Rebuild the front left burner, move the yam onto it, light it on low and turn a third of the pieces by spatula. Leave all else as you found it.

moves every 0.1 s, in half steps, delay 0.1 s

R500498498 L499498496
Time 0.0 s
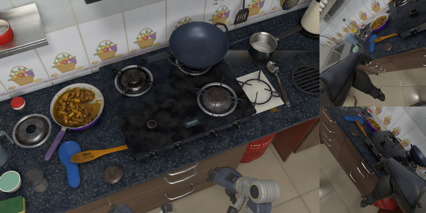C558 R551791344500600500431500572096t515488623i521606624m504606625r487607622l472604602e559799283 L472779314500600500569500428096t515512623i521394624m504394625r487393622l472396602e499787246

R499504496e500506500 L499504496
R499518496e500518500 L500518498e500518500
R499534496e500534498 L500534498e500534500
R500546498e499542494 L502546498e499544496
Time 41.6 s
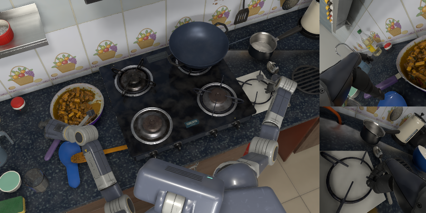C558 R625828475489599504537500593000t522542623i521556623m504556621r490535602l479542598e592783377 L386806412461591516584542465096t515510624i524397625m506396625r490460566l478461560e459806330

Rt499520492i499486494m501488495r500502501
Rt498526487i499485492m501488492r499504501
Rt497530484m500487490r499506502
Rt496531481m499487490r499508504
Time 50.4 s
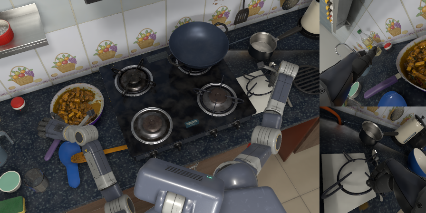C558 R625814475492599491538511592000t522540624i521549620m505545616r490536602l479542597e593773383 L387806412461591516584542465000t565404580i523419605m504416611r486422606l468431591e459806330

hold
hold
hold
R499486492502500502500
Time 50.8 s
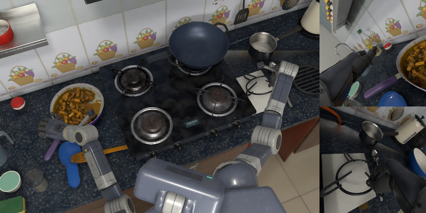C558 R625814475492599491538511592000t522540624i521549620m505545616r490536602l479542597e593773383 L387806412461591516584542465000t565404580i523419605m504416611r486422606l468431591e459806330

R500474488507500505500
R502462486509500507500
R504456483511500509500
R502454484511500511500
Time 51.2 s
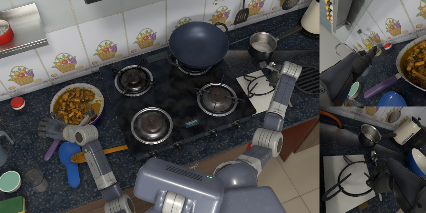C558 R625810474489599495538509592000t522540624i521549620m505545616r490536602l479542597e594774381 L387806412461591516584542465000t565404580i523419605m504416611r486422606l468431591e459806330

R502456484511500511500
R502456484511500511500e516500486
R504456483511500511500r499501501
R504454483511500511500
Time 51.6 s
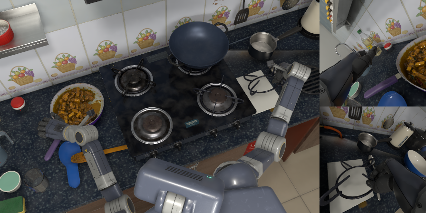C558 R626801471482598504537503593000t522540624i521549620m505545616r490535601l479542597e597776377 L386806412461591516584542465000t565404580i523419605m504416611r486422606l468431591e459806330

R504454481511500511500r499501502
R504456483511500509500r500501502
R502458486511500509500r501500501
R502462488511500509500
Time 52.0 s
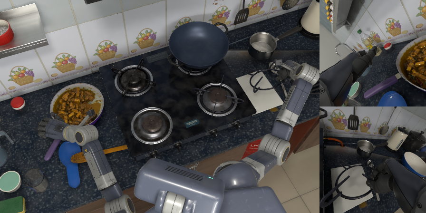C558 R627792469475596512537498593000t522540624i521549620m505545616r489536602l478542598e599776375 L387806412461591516584542465000t565404580i523419605m504416611r486422606l468431591e459806330

R503470490509500507500r501499500
R501482492
hold
R498494496500500502500r500501500
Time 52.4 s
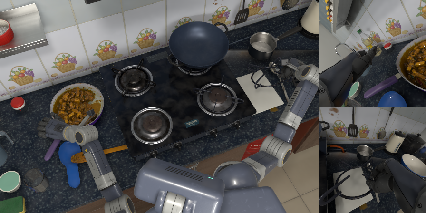C558 R627786467471594517537495593000t522540624i521549620m505545616r491535601l479542597e600776374 L387806412461591516584542465000t565404580i523419605m504416611r486422606l468431591e459806330

Rr499502500
Rr499503501
Rr499503502
Rr499502503
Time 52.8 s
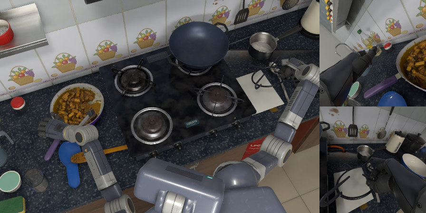C558 R627786467470594517537495593000t522540624i521549620m505545616r490536601l479542598e600776374 L387806412461591516584542465000t565404580i523419605m504416611r486422606l468431591e459806330

Rr499500503
Rr500498503
Rr501497502
Rr501496499
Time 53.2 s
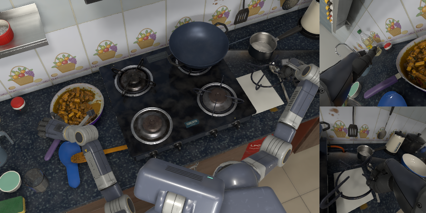C558 R627786467470594517537495593000t522540624i521549620m505545616r489537603l478542598e600776374 L387806412461591516584542465000t565404580i523419605m504416611r486422606l468431591e459806330

Rr501497497
Rr501499496
Rr501502497
R500496498r500504499
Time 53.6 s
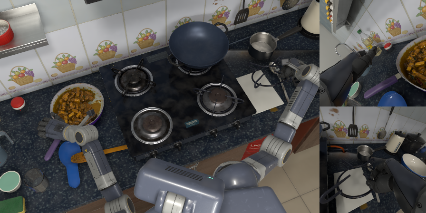C558 R627786467470594517537495593000t522540624i521549620m505545616r491533601l479542597e600776374 L387806412461591516584542465000t565404580i523419605m504416611r486422606l468431591e459806330

Rr499505501
Rr498505504
R498496496r499504506
Rr499501504
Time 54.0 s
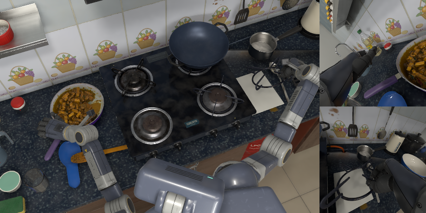C558 R627786467470594517537495593000t522540624i521549620m505545616r490538600l479542598e600776374 L387806412461591516584542465000t565404580i523419605m504416611r486422606l468431591e459806330

Rr500496502
Rr500493500
Rr500492499
Rr502493496
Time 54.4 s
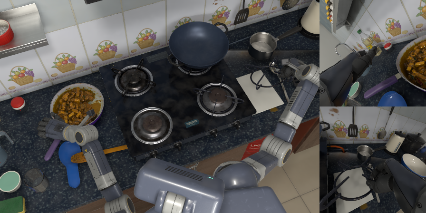C558 R627786467470594517537495593000t522540624i521549620m505545616r490536604l479542598e600776374 L387806412461591516584542465000t565404580i523419605m504416611r486422606l468431591e459806330

Rr502497495
Rr501502498
Rt502516494r499507501
Rr499507501
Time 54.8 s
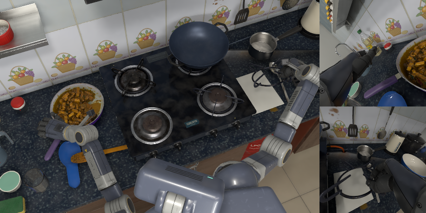C558 R627786467470594517537495593000t522540624i521549620m505545616r491532600l479542597e600776374 L387806412461591516584542465000t565404580i523419605m504416611r486422606l468431591e459806330

Rr498507501
Rr499506503
Rr499504505
Rr501498503
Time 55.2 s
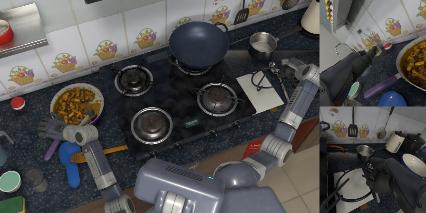C558 R627786467470594517537495593000t522540624i521550620m505545616r489540600l478542598e600776374 L387806412461591516584542465000t565404580i523419605m504416611r486422606l468431591e459806330

Rr501493499
Rr502493499
Rr502493499
Rr502494499
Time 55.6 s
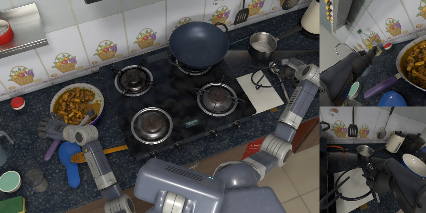C558 R627786467470594517537495593000t522540624i521550620m505545616r490535602l479542598e600776374 L387806412461591516584542465000t565404580i523419605m504416611r486422606l468431591e459806330

Rr501497499
Rr499501499
Rr498507501
Rr498507501
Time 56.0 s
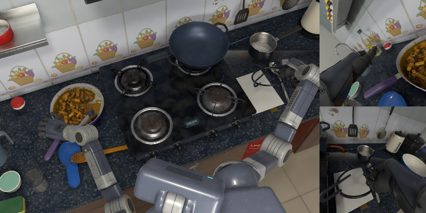C558 R627786467470594517537495593000t522540624i521550620m505545616r492532601l479541597e600776374 L387806412461591516584542465000t565404580i523419605m504416611r486422606l468431591e459806330

R495492493r498507501
R488482483r499506502
R479472475r500504503
R472462467r501499503
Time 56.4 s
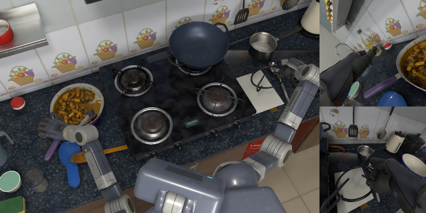C558 R626785466471594517537495593000t522540624i521550620m505545616r489540601l478542598e600777374 L387806412461591516584542465000t565404580i523419605m504416611r486422606l468431591e459806330

R465458462r502493499
R458458459502496502500r501493499
R454462460502494502500r500492499
R448470458500494502500r499494499
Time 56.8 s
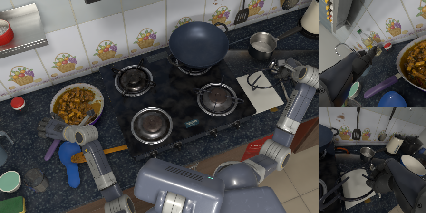C558 R619777459471594518537494593000t522540624i521550620m505545616r491535601l479541597e600780371 L386806412461591516584542465000t565404580i523419605m504416611r486422606l468431591e459806330

R440478459500492502500r499497500e494518489
R432490458502488502500r499502499
R428494459502486504500r499507501
R426496461502486504500r500507501
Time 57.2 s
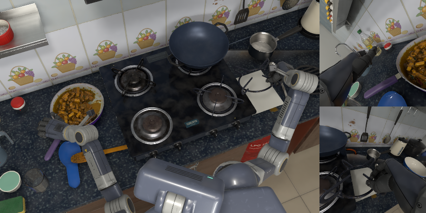C558 R606773450469594517531493595000t522540624i521550620m505545616r490532602l478542598e598785369 L387806412461591516584542465000t565404580i523419605m504416611r486422606l468431591e459806330

R426494461502486504500r500507501
R426496461502486502500r500505500
R426496461502486502500r500502501
R427496463502488504500r500498502e485518494
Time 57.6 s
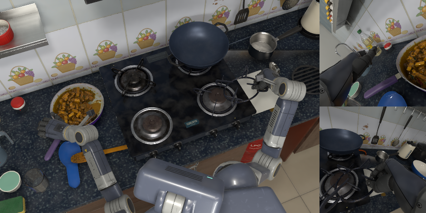C558 R590772442467593516522491597000t522540624i521550620m505545616r490540601l478542598e593791367 L386806412461591516584542465000t565404580i523419605m504416611r486422606l468431591e459806330

R427494465501488504500r501493499
R427496467500490502500r501493499
R425496469502490502500r500492499
R424498472502492502500
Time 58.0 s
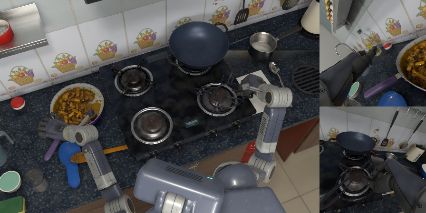C558 R574772435464592514514491599000t522540624i521550620m505545616r491534600l479542597e590796366 L387806412461591516584542465000t565404580i523419605m504416611r486422606l468431591e459806330

R426498473500492502500r499498501
R426498475500494502500r499503501
R426498477502496502500r499507501
R424498478502496502500r499507501e481506507
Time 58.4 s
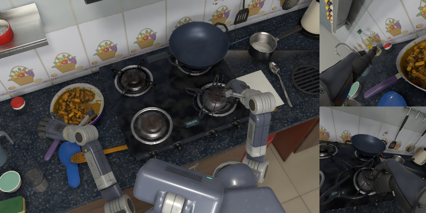C558 R558772430463592513508490599000t522540624i521550620m505545616r490532602l478542598e584798367 L386806412461591516584542465000t565404580i523419605m504416611r486422606l468431591e459806330

R425498480r499507501
R425498482r500506501
R425498483r500502501
R425498483r501497501
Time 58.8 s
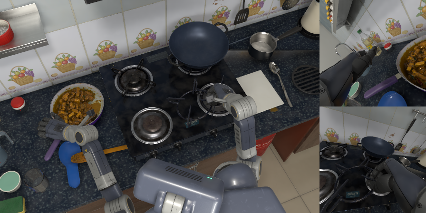C558 R542773426462592513507489599000t522540624i521550620m505545616r489540601l478542598e579800369 L387806412461591516584542465000t565404580i523419605m504416611r486422606l468431591e459806330

R425498483r501493499l501499499
R425498483r501493499
R427498485r502493499l501500500e475490523
R430500487r502494499e475490523
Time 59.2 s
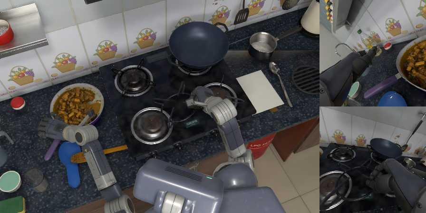C558 R525773423462592513507489599000t522540624i521550620m505545616r490535601l478541597e573799374 L386806412461591516584542465000t565404580i523419605m504416611r486422606l468431591e459806330

R434504486r502497499e472494518
R440512486r501502499
R450516486r499507501
R458522487r498507501
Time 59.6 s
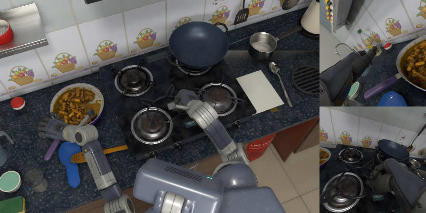C558 R511774420463592513507489599000t523540624i521550620m505545616r492532601l479541597e567797378 L386806412461591516584542465000t565404580i523419605m504416611r486422606l468431591e459806330

R466528488r498507501
R475532491r498507503
R479528493r499504504
R485522494r499500504
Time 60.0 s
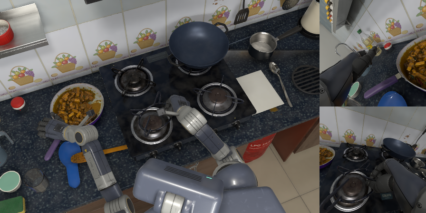C558 R503781418462592513507489599000t522540624i521550620m505545616r490539600l479541597e564801374 L386806412461591516584542465000t565404580i523419605m504416611r486422606l468431591e459806330

R489514493r501494500
Rr501493499
Rr500492499
Rr499493498
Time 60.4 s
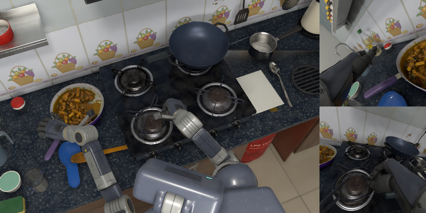C558 R501785418462592513507489599000t522540624i521550620m505545616r490536602l479541597e563804371 L386806412461591516584542465000t565404580i523419605m504416611r486422606l468431591e459806330

Rr499496499
Rr500500498
Rr500505500
Rr500507501
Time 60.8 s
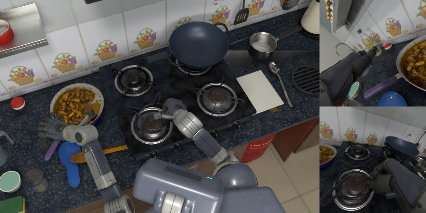C558 R501785418462592513507489599000t522540624i521550620m505545616r490532602l479541597e563804371 L386806412461591516584542465000t565404580i523419605m504416611r486422606l468431591e459806330

Rr500507501
Rr499507501
Rr499504502
Rr500501503
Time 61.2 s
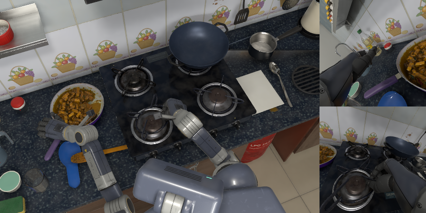C558 R501784418462592513507489599000t522540624i521550620m505545616r490539600l479542598e563804371 L386806412461591516584542465000t565404580i523419605m504416611r486422606l468431591e459806330

Rr501494500l501498499
Rr501493499l502498498
Rr502493499l501500499
Rr503493499
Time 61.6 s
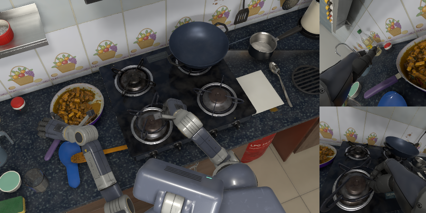C558 R501784418462592513507489599000t522540624i521550620m505545616r490536601l479541597e563804371 L386806412461591516584542465000t565404580i523419605m504416611r486422606l468431591e459806330

Rr502496499l501501501
Rr501500500l501501501
Rr498505501
Rr498507501
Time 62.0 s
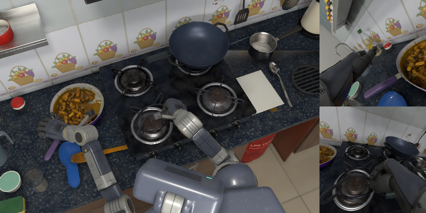C558 R501785418462592513507489599000t523540624i521550620m505545616r492531600l478541597e563804371 L386806412461591516584542465000t565404580i523419605m504416611r486422606l468431591e459806330

Rr498507501
Rr498508501l501500500
Rr499506503
Rr500503505
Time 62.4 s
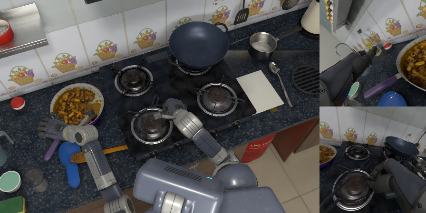C558 R501784418462592513507489599000t522540624i521550620m505545616r490538600l478542598e563804371 L386806412461591516584542465000t565404580i523419605m504416611r486422606l468431591e459806330

Rr501495501
Rr501493499l502498498
Rr501493499l501499499
Rr502493499l501500500
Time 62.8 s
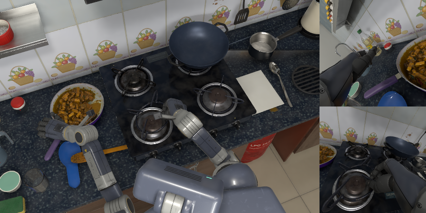C558 R501784418462592513507489599000t522540624i521550620m505545616r489537602l479541597e563804371 L386806412461591516584542465000t565404580i523419605m504416611r486422606l468431591e459806330

Rr502494499
Rr502497498
Rr501502498
Rr499507501
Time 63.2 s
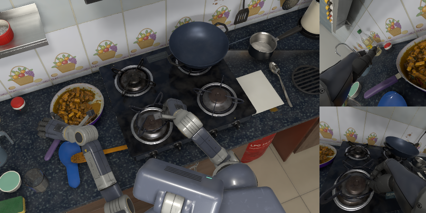C558 R501785418462592513507489599000t523540624i521550620m505545616r492531601l479541597e563804371 L386806412461591516584542465000t565404580i523419605m504416611r486422606l468431591e459806330

Rr498507501
Rr497507502
Rr498507503
Rr499505505
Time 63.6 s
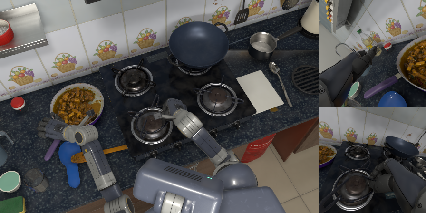C558 R501784418462592513507489599000t522540624i521550620m505545616r490538600l479541597e563804371 L386806412461591516584542465000t565404580i523419605m504416611r486422606l468431591e459806330

Rr500500504
Rr501494500
Rr501493499
Rr501493499
